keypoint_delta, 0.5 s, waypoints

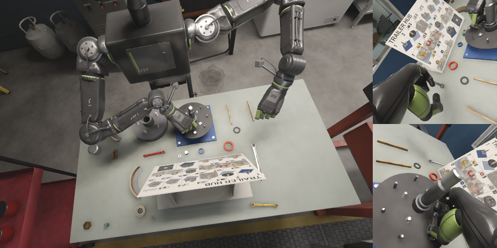R -91 836 355, 3 100 2, 84 -1 -54, 4, tips 18 33 106, 21 62 107, 6 44 69, -9 40 62, -21 39 55. L 230 746 362, 1 100 0, 54 0 84, 8, tips 18 -30 106, 18 -63 108, 7 -43 74, -10 -40 66, -22 -39 60. Base. Camera 1761, -10 91 40, 99 11 0

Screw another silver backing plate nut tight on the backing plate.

R500501498499499490498499514t500510495i498491496m500500502r500501501l500500502 L501500500496500497501500504t500501500i500501500m500500500r500500500l501500499 B500500500
